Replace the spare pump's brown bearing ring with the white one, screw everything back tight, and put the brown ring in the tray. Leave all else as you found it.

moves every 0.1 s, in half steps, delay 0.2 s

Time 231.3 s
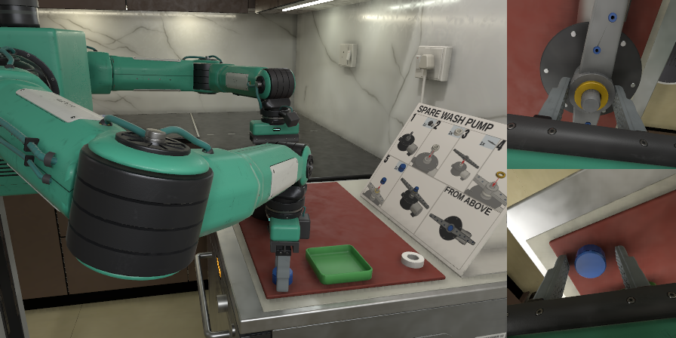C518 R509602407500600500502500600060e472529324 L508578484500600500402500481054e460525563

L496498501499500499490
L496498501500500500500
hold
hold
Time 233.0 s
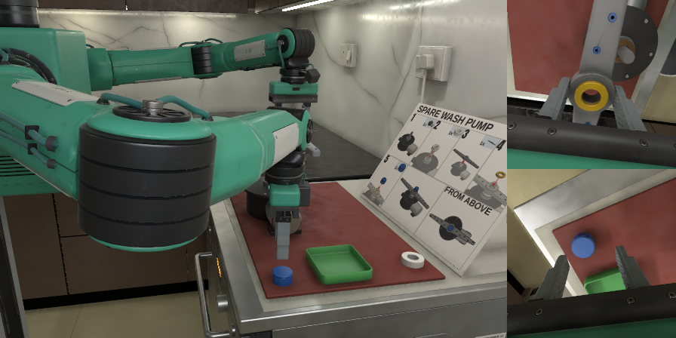C518 R509583414500600500502500600061e477522329 L524555499499600500402499481054e459513564

R497446615e566476598 L577506576
R497458620e562476606 L576516571
R498466622 L568524564
R500472623 L554528553
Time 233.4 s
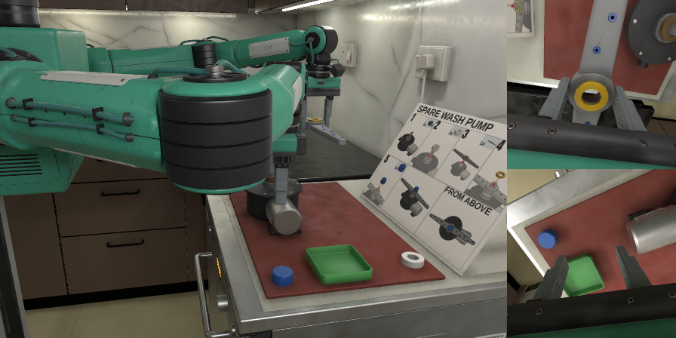C518 R509569437500600500503500600062e490516349 L541555515499600500402499481054e461513560

R500476623 L534526534
R497484620 L514524517
R494492609 L503514506
R494500595
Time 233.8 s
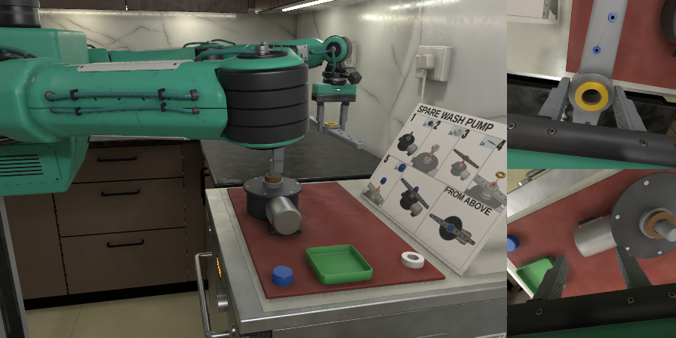C518 R509564463500600500503500600062e499514374 L552561525500600500402499481054e463515556

R496504569
R498508548
R497510528
R499510516
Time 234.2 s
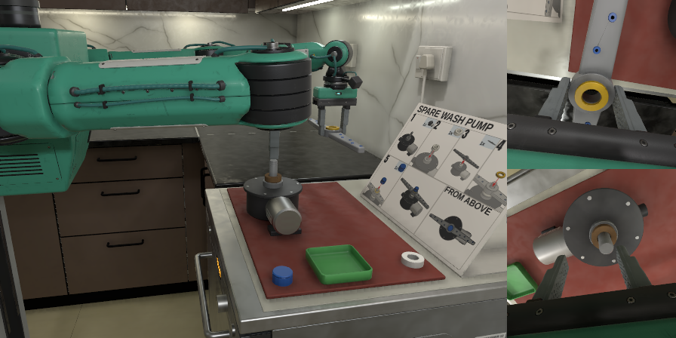C518 R508564482500600500503500600062e501514390 L552562526500600500402500481054e463515556

R499506507
hold
hold
hold
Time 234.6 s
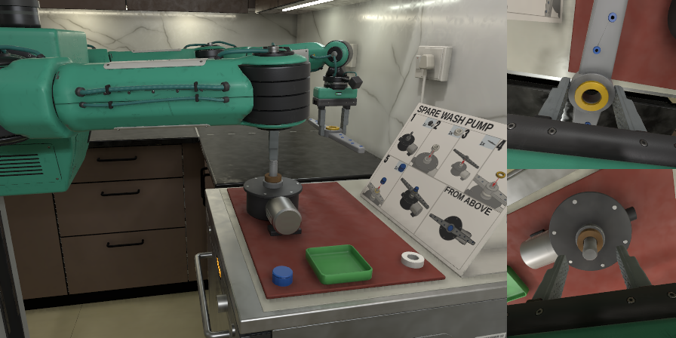C518 R508566485500600500502500600062e501515392 L552562525500600500402500481054e463515556

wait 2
R497498497 L496498496
hold
L497496497
R499498499
hold
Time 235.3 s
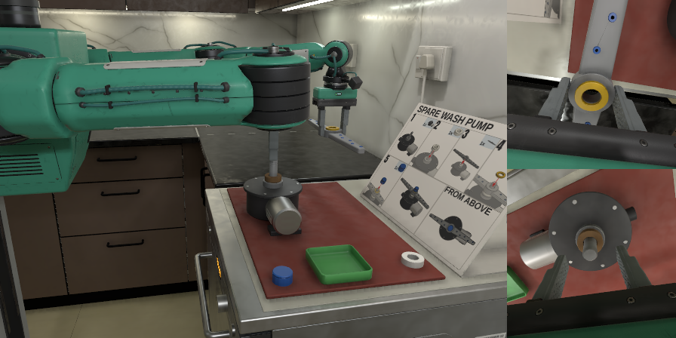C518 R508566485500600500502500600062e501515392 L552562525500600500402500481054e463515556

R499500499
R500514497
R501528496e500510497
R500538494
